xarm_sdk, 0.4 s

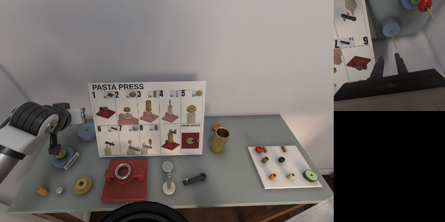R 707 141 1003, 68 -9 -73, 13 99 0, 31. Base. Camera 245 -28 1436, 64 -24 -73, -35 -94 0
arm.set_servo_cartesian([707.2, 140.9, 1002.8, 179.8, 43.1, 172.6])
arm.set_gripper_position(240)
base.move(0.0, 0.0, 0.0)

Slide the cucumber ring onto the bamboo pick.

arm.set_servo_cartesian([667.3, 83.6, 1049.5, 180.1, 31.8, 183.7])
arm.set_gripper_position(271)
base.move(-0.3, -0.2, 0.0)
